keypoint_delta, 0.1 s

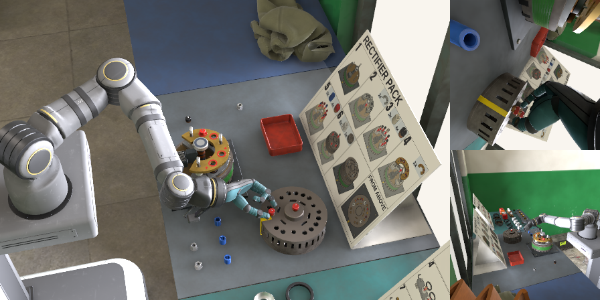R 72 1205 849, 80 42 -43, 47 0 88, 13, tips 12 21 104, 13 58 106, 5 36 62. Base. Camera 1279, -2 76 65, 100 2 0

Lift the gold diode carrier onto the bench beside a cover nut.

R498476502491514498496514506t500500500i500500500m500500500
